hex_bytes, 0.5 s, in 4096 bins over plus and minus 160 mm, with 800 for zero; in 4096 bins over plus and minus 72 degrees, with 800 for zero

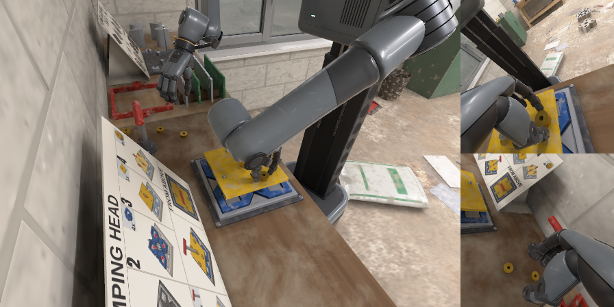R -153 410 743, 0 100 0, -55 0 -84, 45, tips 17 16 124, 26 78 125, 6 78 125, -15 78 121. L 94 462 451, 0 100 0, -72 0 -69, 15, tips 17 -24 124, 25 -67 125, 6 -45 64, -14 -43 56. Camera 1324, 2 66 75, 100 -2 0

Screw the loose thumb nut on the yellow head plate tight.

80180180080080080085D8008008008008008008008008008008008008148348087FB8071AFD0C80080080080080080080080E85E7FE810844
